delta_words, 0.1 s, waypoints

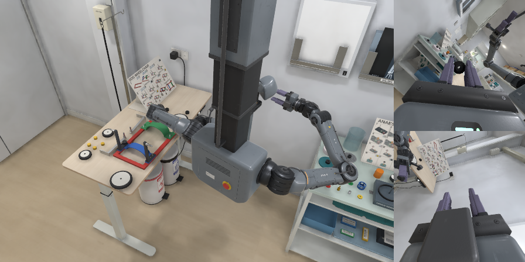R 428 916 1351, -75 -2 66, 6 -100 3, 44. L 214 1210 1474, 97 -16 -18, -24 -62 -75, 28. Base. Camera 2228, 0 66 75, 100 1 0

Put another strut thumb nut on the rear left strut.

R left 48 down 95 near 38 tipnear 15 ccw 11 tipleft 1 L right 46 up 53 near 95 tipnear 4 cw 12 tipright 23 close 28 B500500500
